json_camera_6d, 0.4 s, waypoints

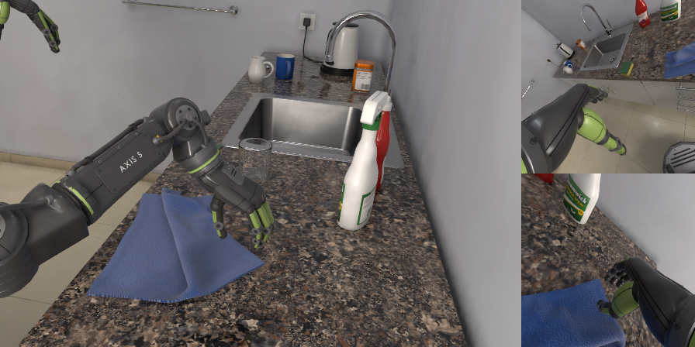R -36 103 772, -7 89 44, 99 11 -7, 41, tips 15 19 124, 21 75 125, 4 75 125, -13 76 121, -27 78 109. L -487 -258 933, -6 89 45, -81 21 -54, 96, tips 15 12 123, 21 -106 124, 4 -106 125, -13 -107 122, -28 -104 102. Camera 504, 6 -89 -45
{"right": {"position": [-0.036, 0.103, 0.772], "rotation": [0.113, -0.436, 0.893, 0.991, 0.109, -0.073], "gripper": 0.041, "thumb": [0.015, 0.019, 0.124], "index": [0.021, 0.075, 0.125], "middle": [0.004, 0.075, 0.125], "ring": [-0.013, 0.076, 0.121], "little": [-0.027, 0.078, 0.109]}, "left": {"position": [-0.487, -0.258, 0.933], "rotation": [0.577, 0.399, -0.713, -0.814, 0.215, -0.539], "gripper": 0.096, "thumb": [0.015, 0.012, 0.123], "index": [0.021, -0.106, 0.124], "middle": [0.004, -0.106, 0.125], "ring": [-0.013, -0.107, 0.122], "little": [-0.028, -0.104, 0.102]}}

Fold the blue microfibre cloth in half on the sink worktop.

{"right": {"position": [-0.033, 0.138, 0.798], "rotation": [0.096, -0.438, 0.894, 0.993, 0.103, -0.056], "gripper": 0.042, "thumb": [0.015, 0.019, 0.124], "index": [0.021, 0.075, 0.125], "middle": [0.004, 0.075, 0.125], "ring": [-0.013, 0.076, 0.121], "little": [-0.027, 0.078, 0.109]}, "left": {"position": [-0.487, -0.258, 0.933], "rotation": [0.577, 0.399, -0.713, -0.815, 0.215, -0.539], "gripper": 0.096, "thumb": [0.015, 0.012, 0.123], "index": [0.021, -0.106, 0.124], "middle": [0.004, -0.106, 0.125], "ring": [-0.013, -0.107, 0.122], "little": [-0.028, -0.104, 0.102]}}
